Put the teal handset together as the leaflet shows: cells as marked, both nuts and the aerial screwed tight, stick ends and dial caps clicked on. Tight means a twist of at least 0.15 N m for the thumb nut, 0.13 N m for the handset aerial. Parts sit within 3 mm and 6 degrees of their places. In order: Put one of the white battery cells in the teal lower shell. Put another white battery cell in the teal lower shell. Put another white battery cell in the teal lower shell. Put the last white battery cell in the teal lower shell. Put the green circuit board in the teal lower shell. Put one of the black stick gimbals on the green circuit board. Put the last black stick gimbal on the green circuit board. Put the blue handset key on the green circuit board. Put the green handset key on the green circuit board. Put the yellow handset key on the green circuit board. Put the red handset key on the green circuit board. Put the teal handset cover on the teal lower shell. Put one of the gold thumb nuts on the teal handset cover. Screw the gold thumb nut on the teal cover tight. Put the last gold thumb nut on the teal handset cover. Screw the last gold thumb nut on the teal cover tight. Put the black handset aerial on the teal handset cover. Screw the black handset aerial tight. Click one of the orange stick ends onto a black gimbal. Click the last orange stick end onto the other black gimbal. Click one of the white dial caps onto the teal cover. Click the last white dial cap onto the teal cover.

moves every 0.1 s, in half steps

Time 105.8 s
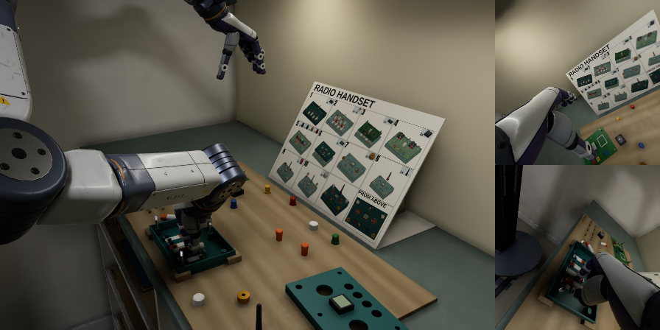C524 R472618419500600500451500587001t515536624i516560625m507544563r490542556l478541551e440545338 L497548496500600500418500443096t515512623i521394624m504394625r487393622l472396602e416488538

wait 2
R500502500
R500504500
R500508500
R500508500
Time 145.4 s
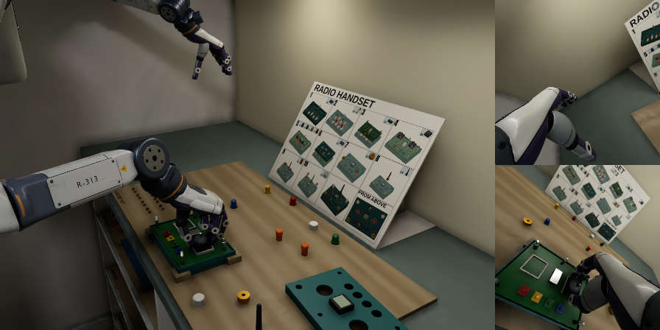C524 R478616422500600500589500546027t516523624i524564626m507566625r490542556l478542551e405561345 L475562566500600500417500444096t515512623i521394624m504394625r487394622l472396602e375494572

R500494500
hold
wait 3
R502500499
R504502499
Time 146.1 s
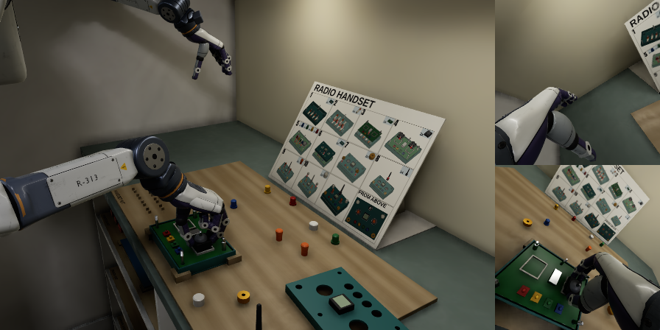C524 R478615422500600500589500546027t516523624i524564626m507566625r490542556l478542551e405561345 L474562566500600500417500444096t515512623i521394624m504394625r487394622l472396602e375494572

R504504499
R502506499
R500508500
R500508500
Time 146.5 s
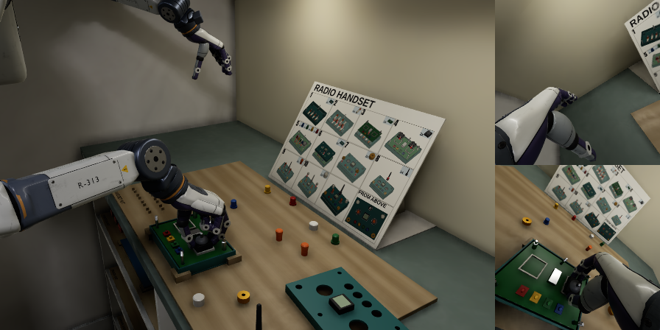C524 R478616422500600500589500546027t516523624i524564626m507566625r490542556l478542551e406561345 L474562566500600500417500444096t515512623i521394624m504394625r487394622l472396602e375494572

R500508500
R500506500
hold
hold
hold
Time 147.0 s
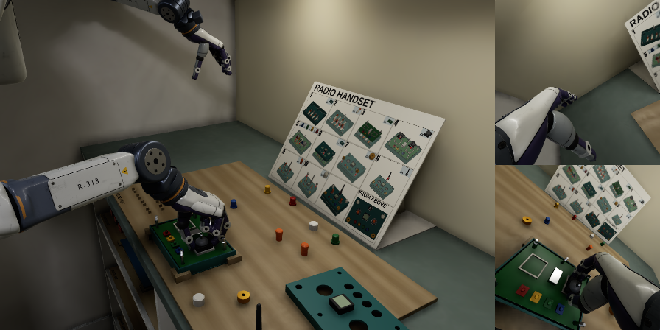C524 R478617422501600500589500546027t516523624i524564626m507565625r490542556l478542551e405561345 L474562566500600500417500444096t515512623i521394624m504394625r487394622l472396602e375494572

R500504500t501508499i499496499m500497499
Rt499500500i500499500m500499500
Rt500498500i500502500m500502500
R500500500t500496500i500504500m500505500
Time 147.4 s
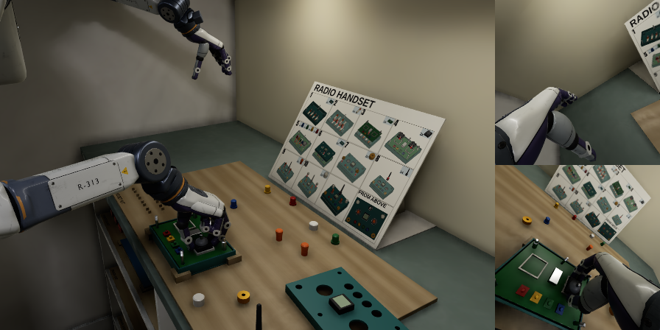C524 R478617422501600500589500546031t515520624i524566626m507567625r490542556l478542551e405561345 L474562566500600500417500444096t515512623i521394624m504394625r487394622l472396602e375494572

R498488501t500491500i500515500m500513500r500499502l500499501
R498470507502502499500t500488500i500518499m500514500r500497503l500500503
R488452530t500495500i499512499m500509500r500499506l500499503
R476446561500504500500i499503500r500499504l501498506
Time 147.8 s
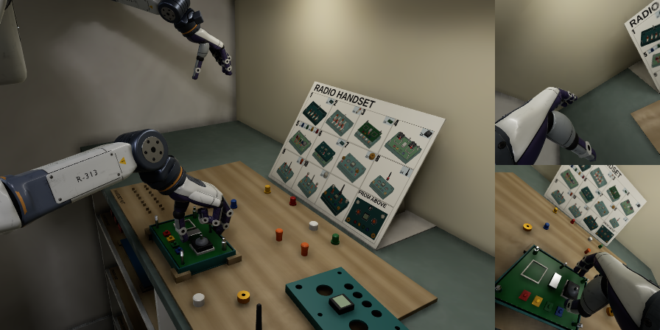C524 R477613424501600501589499545055t515511625i524582625m507580625r490540560l478541553e405561346 L475562566500600500417500444096t515512623i521394624m504394625r487394622l472396602e375494572

R459458597498506501500t500502500m499500500r500500503
R449476622498510501500i500498500r500500502l500500503
R444492639500510500500r500500502l500500502
R444496640500510500500r500500502e483556632
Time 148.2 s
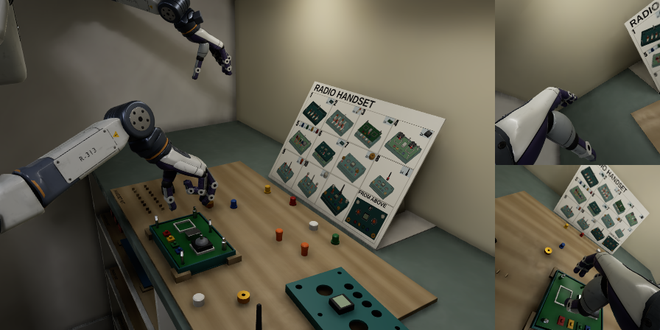C524 R467607448501600500592499540053t515513625i524580625m506580625r490540564l478540558e402573365 L475562566500600500417500444096t515512623i521394624m504394625r487394622l472396602e375494572

R442498639501510502500r500500502e519542611
R443498637501510502500r500500502e558530596
R443500637500510500500e582522593
R445500636500510500500e583514603
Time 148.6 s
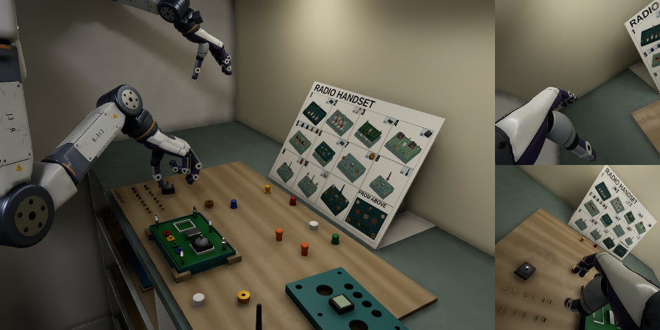C524 R458607470500600500594500534053t515513625i524580625m506580625r490540566l478539559e410580385 L474562566500600500417500444096t515512623i521394624m504394625r487394622l472396602e375494572

R450502624500510500500e549508609
R454504609501508502500e510504603
R465518581
R475532553501502502500
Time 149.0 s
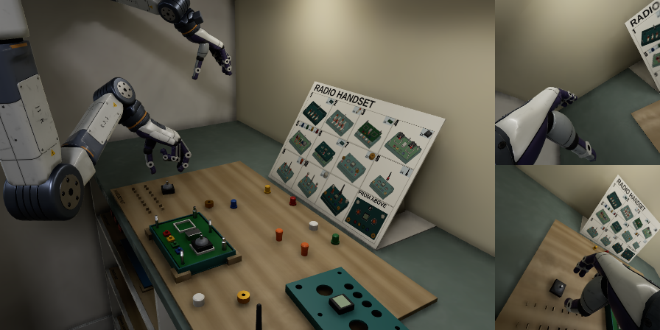C524 R448609493500600500596500529053t515513625i524580625m506580625r490540566l478539559e415581404 L474562566500600500417500444096t515512623i521394624m504394625r487394622l472396602e375493572

R490538524
R498532507
R502520499
R500510500
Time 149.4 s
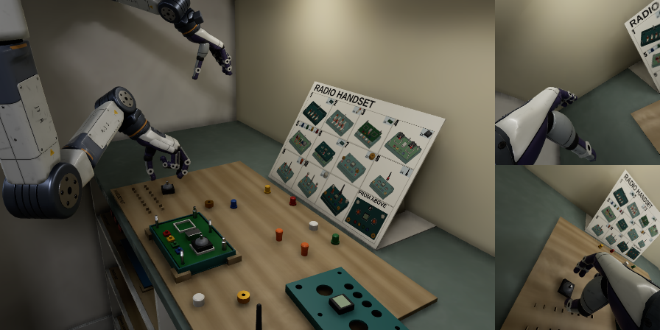C524 R448614495500600500596500528053t515513625i524580625m506580625r490540566l478539559e414581406 L475562566500600500417500444096t515512623i521394624m504394625r487394622l472396602e375494572

hold
hold
hold
hold
R501512498500502500500t500505500i500495500m500495500
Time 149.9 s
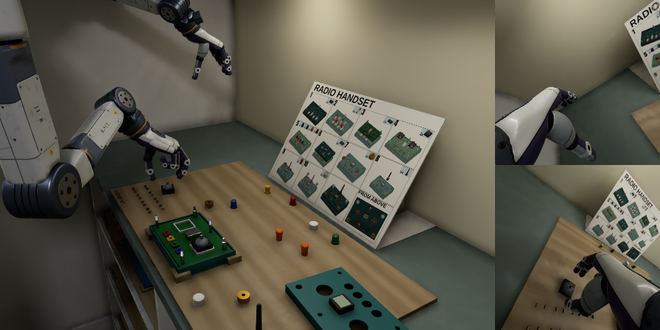C524 R447614495500600500596500528052t515513625i524580625m506580625r490540566l478539559e413581406 L475562566500600500417500444096t515512623i521394624m504394625r487394622l472396602e375494572

R501526498500504500500
R501538498t500505500i500495500
R500536500t500505500i500495500m500496500
R500530500m500496500
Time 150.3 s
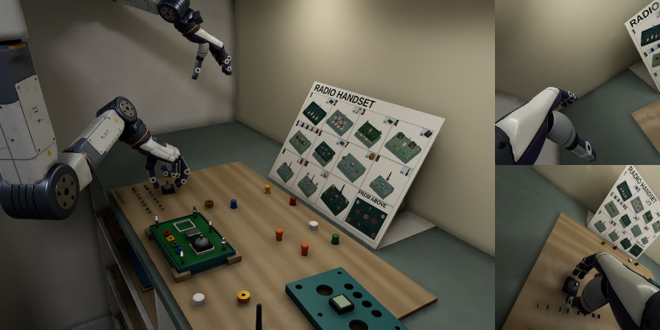C524 R448620495500600500596500527041t516518625i524574625m506575625r490540566l478539559e413581405 L474562566500600500417500444096t515512623i521394624m504394625r487394622l472396602e375494572

R500520500t499504500i500496500m500496500
Rt499505500i500496500m500496500
R499504498t500505500i500496500m500496500
Rt500505500i500496500m500496500
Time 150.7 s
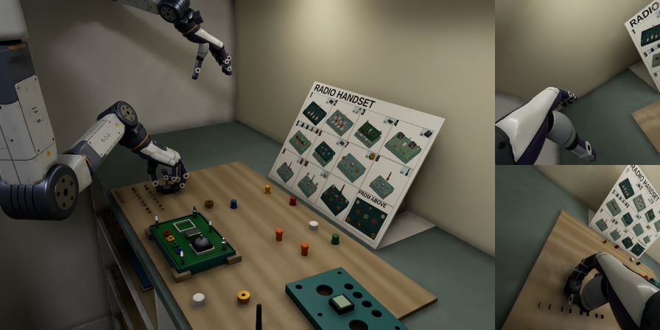C524 R448623494500600500596500527030t515524625i524569625m506569625r490540566l478539559e412581405 L474562566500600500417500444096t515512623i521394624m504394625r487394622l472396602e375494572

Rt500501500i500496500m500496500
Rt500504499i500499500m500499500
Rt501510498i499497499m500497499r500500498l501500499
Rt501516496i499495499m500495498r500500497l501500497
Ri499494498
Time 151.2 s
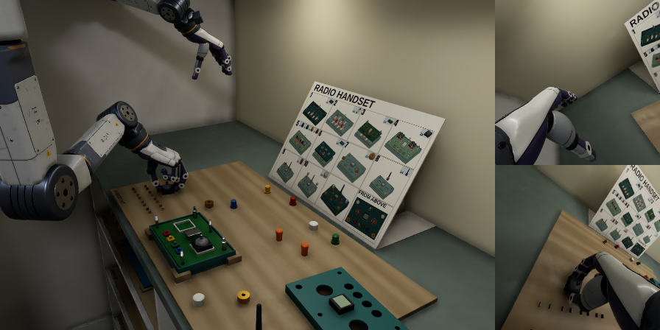C524 R448623494500600500596500527028t515526624i523568625m506568625r490540564l479540557e412581405 L474562566500600500417500444096t515512623i521394624m504394625r487394622l472396602e375494572

Rt501515496i499492498m500493497r500500497
R502490499r500500497l500500498
R502474499l500500498
R507450481501498498500m500493498r500500497l500501498e518500482
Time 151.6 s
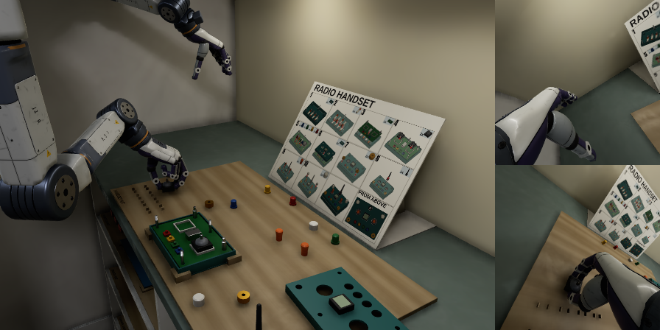C524 R448620494500600500596500527027t515526624i523568625m506568625r490540561l479540555e412581405 L475562566500600500417500444096t515512623i521394624m504394625r487394622l472396602e375494572

R517428449499494498500e550496450
R531428410500488500500r500501497l500501498e564492409
R542446376501484502500e544484375
R548472355501482502500
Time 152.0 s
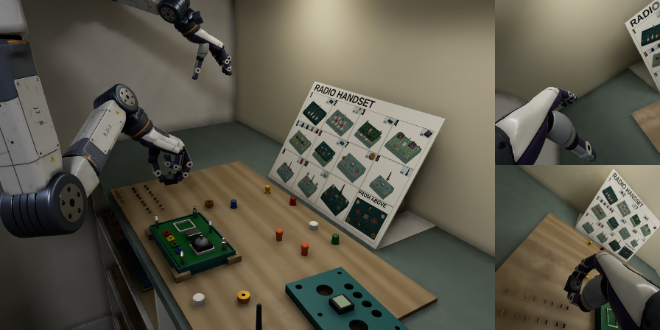C524 R453609480500600501594500533027t515526624i523568625m506568625r490541558l478541553e421580390 L474563566500600500417500444096t515512623i521394624m504394625r487394622l472396602e375494572

R551490348500482500500r500501499l500501498
R550496353498482499500
R546500362498484501500e538412340
R539508387500486500500r499501499e534412370
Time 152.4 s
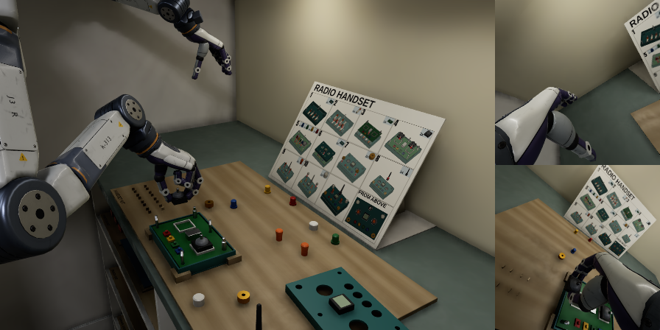C524 R462607453500600500590500544027t515526624i523568625m506568625r490541557l478542551e427569359 L474562566500600500417500444096t515512623i521394624m504394625r487394622l472396602e375494572

R529524417500490500500
R516534452
R507532479
R503524495
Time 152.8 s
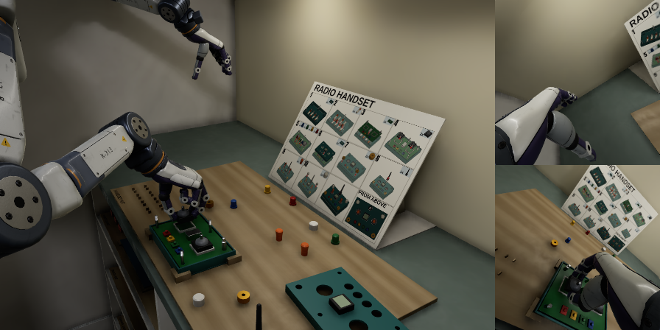C524 R466613441500600500588500548027t515526624i523568625m506568625r490542556l478542551e429559347 L474562566500600500417500444096t515512623i521394624m504394625r487394622l472396602e375494572

R501516502
R499508502
R500504500
R499504498
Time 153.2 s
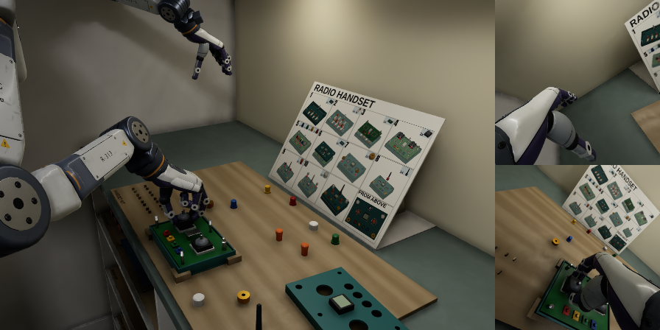C524 R466614441500600500588500548027t515526624i523568625m506568625r490542556l478542551e428559347 L475562566500600500417500444096t515512623i521394624m504394625r487394622l472396602e375494572

hold
hold
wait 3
R500502500500498500500
R498506501
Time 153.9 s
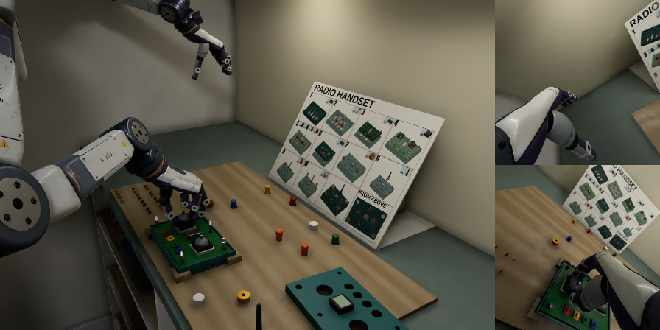C524 R466615441500600500588500548027t515526624i523568625m506568625r490542556l478542551e428559347 L474562566500600500417500444096t515512623i521394624m504394625r487394622l472396602e375494572

R498508501
R498508501501498502500
R500506500
R500506500
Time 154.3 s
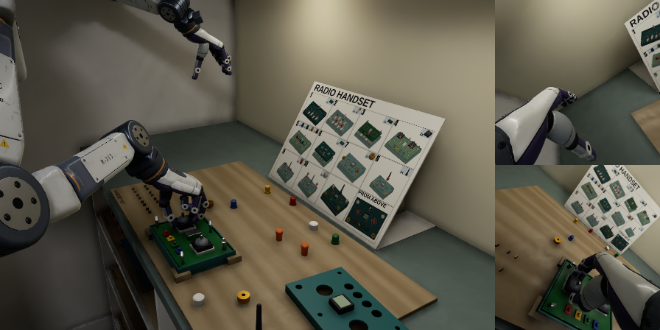C524 R466616441500600500587500549027t515526624i523568625m506568625r490542556l478542551e428559347 L474562566500600500417500444096t515512623i521394624m504394625r487394622l472396602e375494572

R500508500
R500510500
R500500500
hold
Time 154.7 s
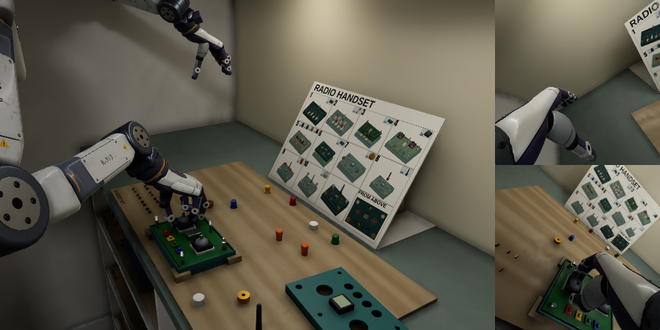C524 R466616441499600500587500549027t515526624i523568625m506568625r490542556l478542551e428559347 L474562566500600500417500444096t515512623i521394624m504394625r487394622l472396602e375494572

hold
hold
hold
hold
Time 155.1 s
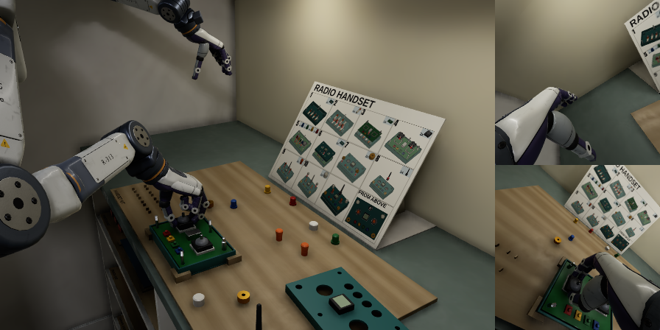C524 R466616441499600500587500549027t515526624i523568625m506568625r490542556l478542551e428559347 L474562566500600500417500444096t515512623i521394624m504394625r487394622l472396602e375494572

R500498500
R500496500
R500494500
R500494500
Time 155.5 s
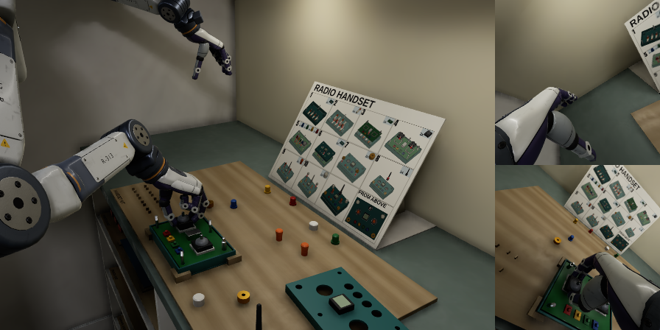C524 R466616441499600500587500549027t515526624i523568625m506568625r490542556l478542551e428559347 L475562566500600500417500444096t515512623i521394624m504394625r487394622l472396602e375494572

hold
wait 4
R502502501
R502504501
R501506502
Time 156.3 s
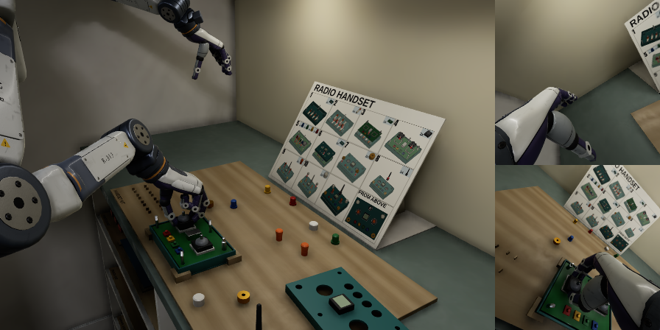C524 R466616441499600500587500549027t515526624i523568625m506568625r490542556l478542551e429559347 L474562566500600500417500444096t515512623i521394624m504394625r487394622l472396602e375494572

R498508501
R500508500
R499508498i500492498m499492497r500501500
R500508500
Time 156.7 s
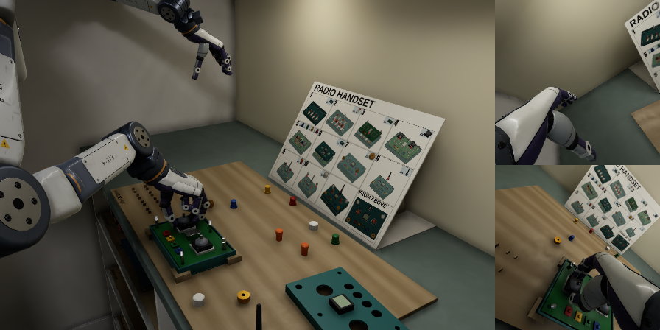C524 R466617441500600501587500549027t515526624i524568625m506568625r490542556l478542551e428560347 L474562566500600500417500444096t515512623i521394624m504394625r487394622l472396602e375494572

hold
R500500500500500500500
hold
hold
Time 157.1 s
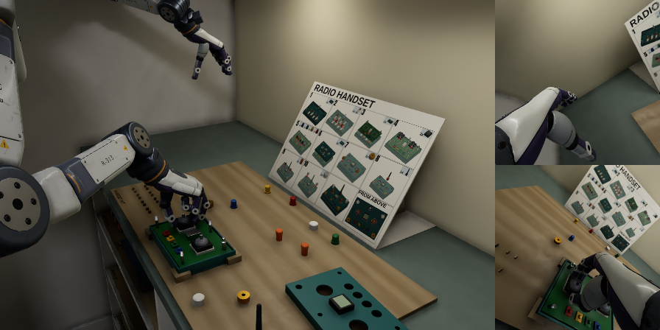C524 R466617442500600501587500549027t515526624i524567625m506568624r490543556l478542551e428560347 L474562566500600500417500444096t515512623i521394624m504394625r487394622l472396602e375494572

hold
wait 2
Rt501511498i499494499m500494499
R500502500t500504499i500498499m500498499
Rt500499500i500501500m500501500
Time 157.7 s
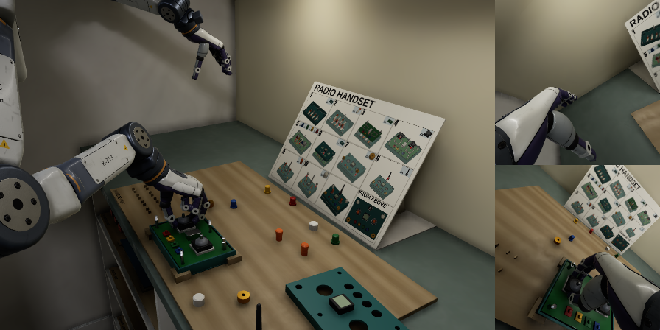C524 R466617441500600501587500549028t515525624i524567625m506568625r490543556l478542551e428560347 L474562566500600500417500444096t515512623i521394624m504394625r487394622l472396602e375494572

R500498500t500497500i500503500m500503500
R500482500t500496500i500505500m500505500
R502464501m500504500
R513450515500498500500t500497500i500503500r500499502l500499502
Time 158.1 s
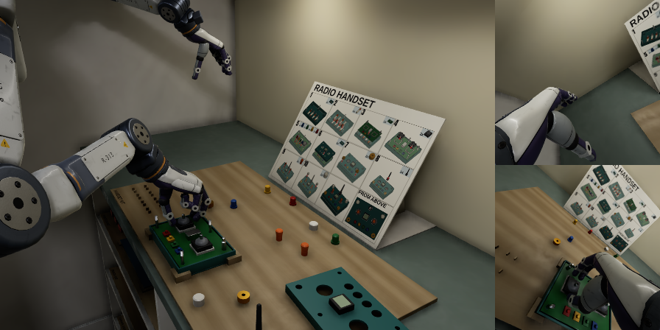C524 R466614441500600501587500549036t515521624i524572625m506572624r490543556l478542551e429559347 L474562566500600500417500444096t515512623i521394624m504394625r487394622l472396602e375494572

R529446536i500502500r500497504l500499503
R556460567500494500500m500501501r500498506l501498506
R579482596500492500500r500499503l500499504
R594502613498490501500r500500502l500500503
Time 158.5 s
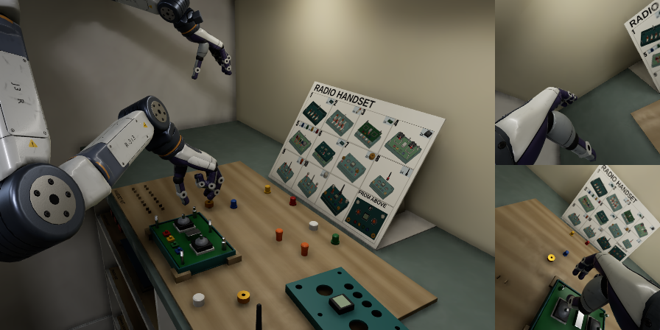C524 R475607452500600501585500552040t515519624i524574625m506574625r490540562l478540556e437564357 L474562565500600500417500444096t515512623i521394624m504394625r487394622l472396602e375494572

R593514615500492500500r500500502l500500502e564530617
R579532594500494500500
R556548567500494500500r500500502
R531550537r500500502l501500501
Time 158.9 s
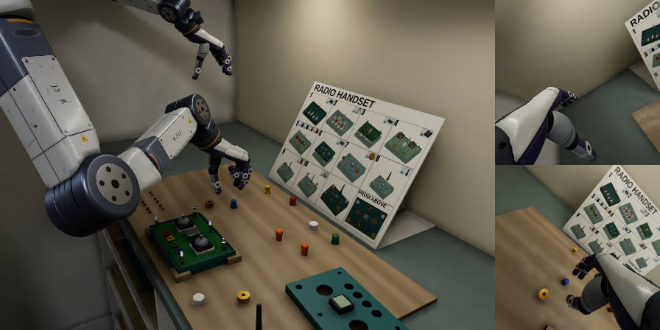C524 R490612471499600499583501556040t515519624i524574625m506574625r490540564l478540558e447569377 L475563566500600500417500444096t515512623i521394624m504394625r487394622l472396602e375494572

R513538515501498498500r500500502
R501524502r500500502
Rl500499501
R499504498
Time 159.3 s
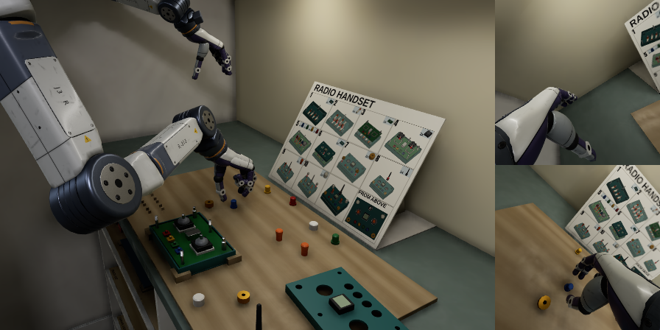C524 R492617473500600500582500557040t515519624i524574625m506574625r490540566l479540559e446570379 L475562566500600500417500444096t515512623i521394624m504394625r487394622l472396602e375494572

hold
hold
Rt500505500i500496500m500495500
R500502500
Rt500505500i500496500m500495500
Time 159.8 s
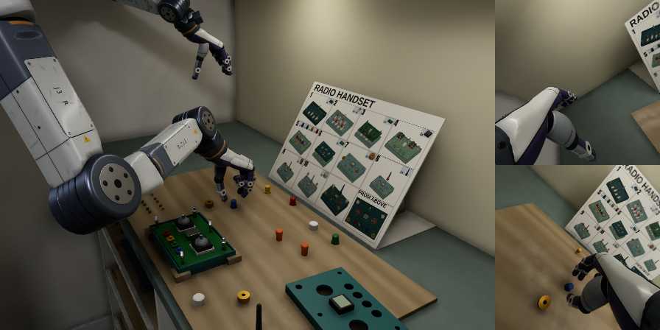C524 R492617473500600500582500557033t515523624i524571625m506570625r490540566l478539560e446570379 L474562566500600500417500444096t515512623i521394624m504394625r487394622l472396602e375494572

R498504501t500504500i500496500m500495500
R498512501t500504500i500496500m500495500
R498524501t500504500i500496500m500495500
R500526500t500504500i500496500m500495500
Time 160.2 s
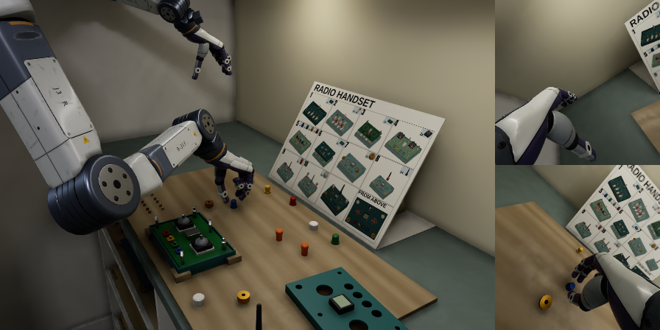C524 R492620473500600500582500557023t515527624i524567625m506564626r490540566l478539560e445570380 L474562566500600500417500444096t515512623i521394624m504394625r487394622l472396602e375494572

R500522500t500504500i500496500m500495500
R500512500t500504500i500496500m500495500
Rt500504500i500496500m501495500
Rt500504500i500496500m501495500
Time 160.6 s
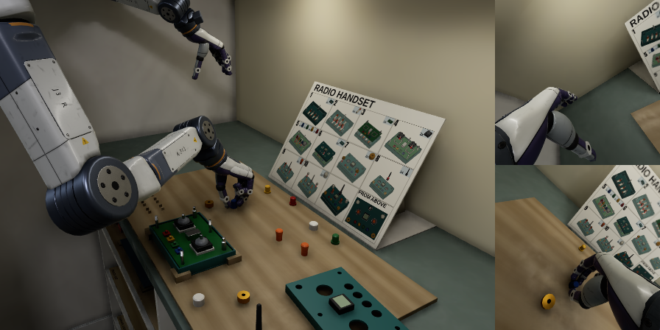C524 R492622473500600500582500557014t515532624i524562625m506559626r490540566l478539560e445570380 L474562566500600500417500444096t515512623i521394624m504394625r487394622l472396602e375494572

Rt500505500i500496500m500494500
Rt500505500i499496500m500494499
Rt499500500i499495500m500499499
Rt500505498i499499499m500498498
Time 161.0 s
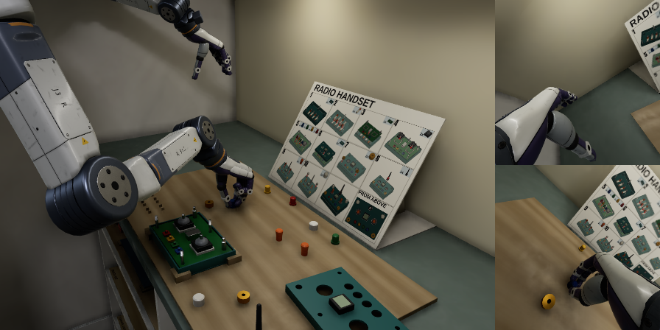C524 R492622473500600500582500557007t515534625i524559626m507554626r490540566l478539560e445570380 L474562566500600500417500444096t515512623i521394624m504394625r487394622l472396602e375494572

Rt501510497i499498499m499496498r500500498l501501498
Rt502512496i499498498r500500497
R500492500500502500500t501508498l501500497
R499474498i499494498r500500497l500500498
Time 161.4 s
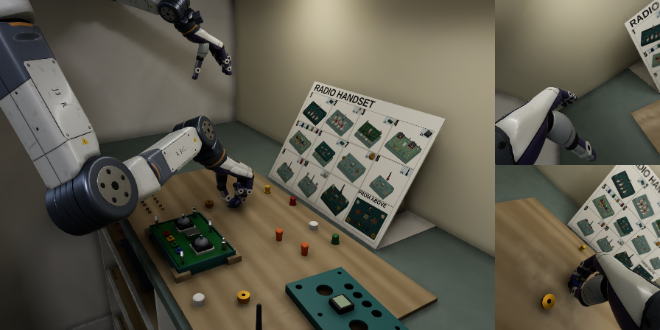C524 R492622473500600500582500557004t515537624i524560625m506552625r490540564l479540557e445570380 L474562566500600500417500444096t515512623i521394624m504394625r487394622l472396602e375494572

R493450483500510500500i499493498r500500497l500500498
R481428455500524500500r500500497l500500498
R463424419500542500500
R448438388500560500500t500508497r500501497l501501498e440502436
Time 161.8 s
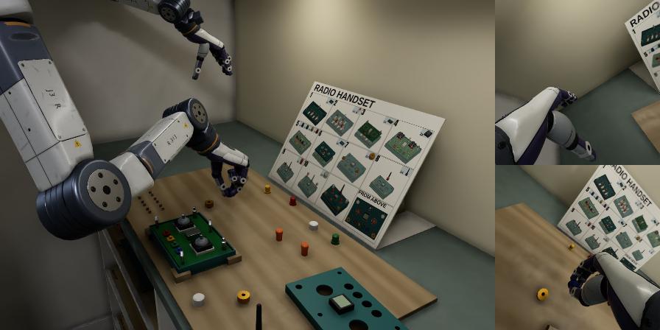C524 R488611466500600501589500545004t515536624i524559625m506552625r490540560l479539555e442570375 L475563566500600500417500444096t515512623i521394624m504394625r487394622l472396602e375494572

R437462366500572500500t501509497i499493498l501501498e420502429
R433484359498578501500t501510497m500497499r500501497l500501498e406500433
R434496356498578501500l500501498e399496437
R434504356498578501500t501510497r500501498e396490442
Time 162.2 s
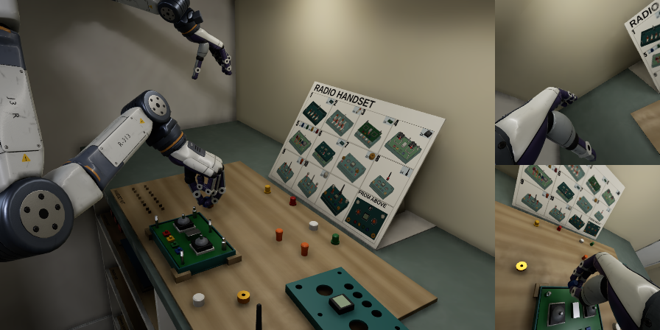C524 R476605440500600501600500498003t515537624i524559625m506551625r490541557l479541552e425570361 L474562566500600500417500444096t515512623i521394624m504394625r487394622l472396602e375494572

R441512371498570501500i498492498l500501499e403486451
R451528393498558501500e415484464
R467536428498540501500i498492497m500498499r499501499e438488478
R483534461498522501500e466494491
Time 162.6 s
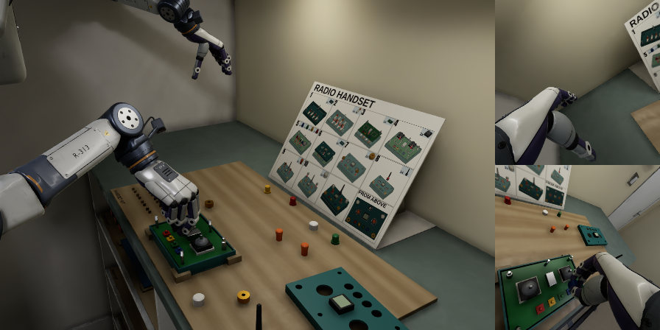C524 R467609419500600501592500461003t515537624i524559626m506551625r490542556l478542551e409567353 L474562566500600500417500444096t515512623i521394624m504394625r487394622l472396602e375494572

R494524485t501506498i498494497m501500500r500501499
R499516496498502501500r500501500
R500510500
Ri499493498
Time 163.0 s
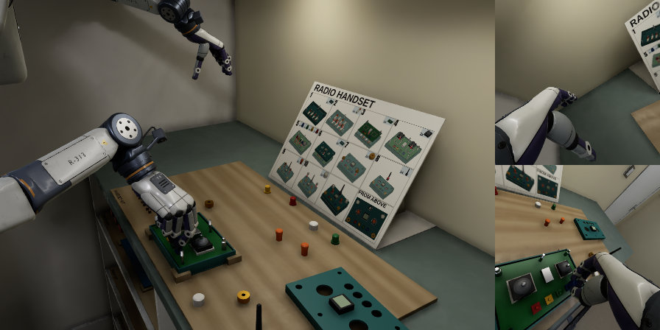C524 R466613417500600500590500457004t514537624i523559625m507551625r490543556l478542551e407567353 L475562566500600500417500444096t515512623i521394624m504394625r487394622l472396602e375494572

R498502501
hold
R500502500
hold
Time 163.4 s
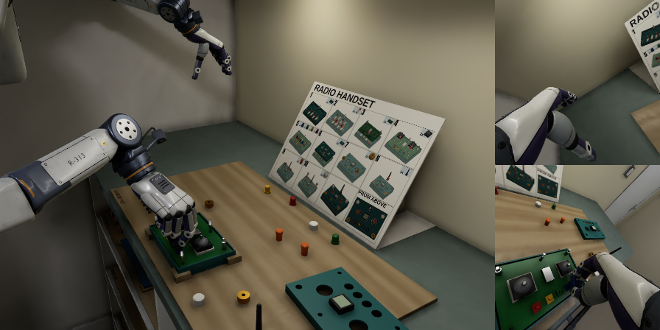C524 R466613417500600500590500457003t514537624i524559625m507551625r490543556l478542551e407567353 L474562566500600500417500444096t515512623i521394624m504394625r487394622l472396602e375494572

hold
hold
hold
R498504501
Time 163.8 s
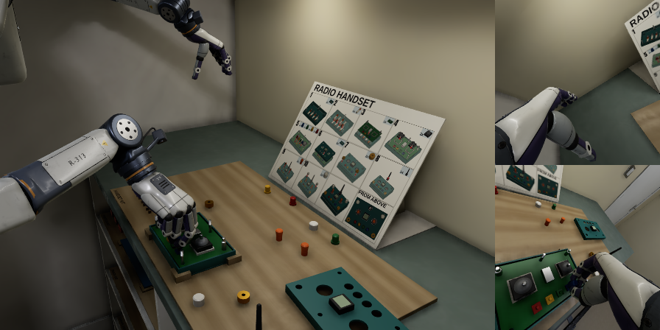C524 R466613418500600500590500457004t515537624i524559625m507551625r490543556l478542551e407567353 L474562566500600500417500444096t515512623i521394624m504394625r487394622l472396602e375494572

R496506501
R496508501
R498506501
R500508500
